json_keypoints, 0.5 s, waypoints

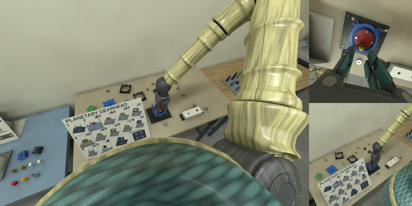R 515 -235 119, 0 0 -100, -1 -100 0, 33. Base. Head -21 53. Camera 119 -28 788, 55 -22 -80, -37 -93 0
{"arm": {"points": [515.2, -234.9, 239.1, 515.7, -208.2, 119.2, 515.3, -261.0, 119.1]}, "base": [0.0, 0.0, 0.000], "head": [-0.375, 0.933]}

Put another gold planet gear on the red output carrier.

{"arm": {"points": [603.0, -235.7, 262.9, 602.2, -204.5, 143.0, 604.6, -266.2, 142.8]}}
